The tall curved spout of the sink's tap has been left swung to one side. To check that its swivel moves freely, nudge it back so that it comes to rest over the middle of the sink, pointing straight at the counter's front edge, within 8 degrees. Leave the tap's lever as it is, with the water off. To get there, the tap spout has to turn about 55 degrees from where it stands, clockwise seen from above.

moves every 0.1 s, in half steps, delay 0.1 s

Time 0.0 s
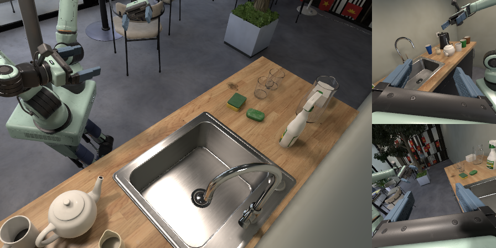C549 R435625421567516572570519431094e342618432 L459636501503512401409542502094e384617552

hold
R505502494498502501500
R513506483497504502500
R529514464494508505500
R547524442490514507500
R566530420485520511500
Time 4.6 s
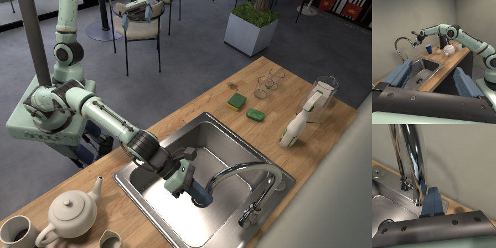C549 R531664328579547461476464410000e424641395 L459636501504512401409542502094e384617552

R511502586506496508500
R517502589506494508500
R526502587504494509500
R533502587504494509500
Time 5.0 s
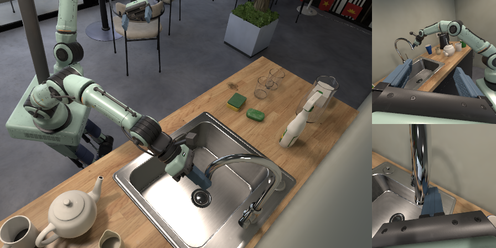C549 R530664341577552464480466408000e422635402 L459636501504512401409542502094e384617552

R542502585504496509500
R549502581504496509500
R554502574505496506500
R550506565504498509500
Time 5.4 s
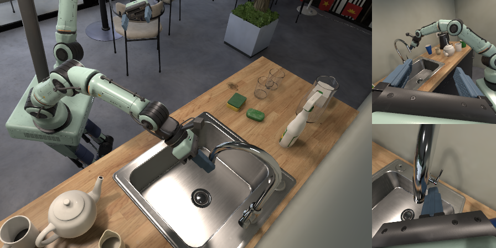C549 R535664355576556467485467407000e424633407 L459636501504512401410542502094e384617552

R541502557503498508500
R534500547502498506500
R526500533
R520500520501498502500
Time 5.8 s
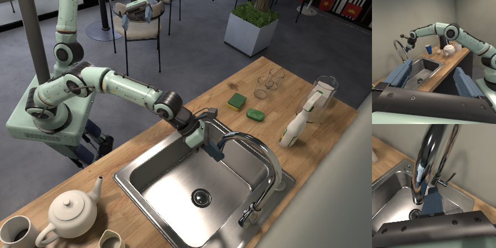C549 R542665365574560470488468406000e431638412 L459636501504512401409542502094e384617552

hold
R505500504
hold
hold
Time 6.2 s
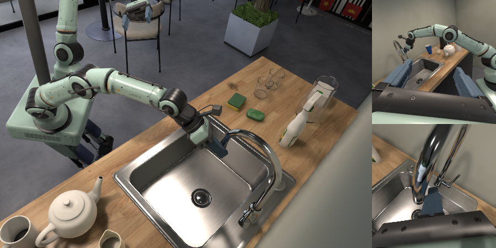C549 R545665367573561471489468406000e433640412 L459636501504512401409542502094e384617552

R500500500
R489494498
R475486496501500502500
R447472499504500509500
R421462508509500519529
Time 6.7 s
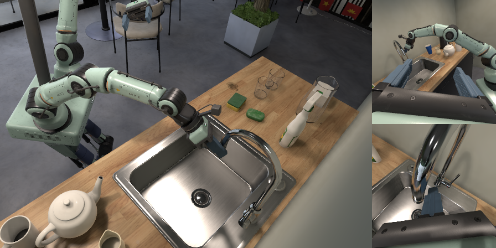C549 R543664367573561471489468406000e432639412 L459636501504512401409542502094e384617552

R399456521512500526500
R386458531512500531540
R382468539512500531540
R386478541511500529540
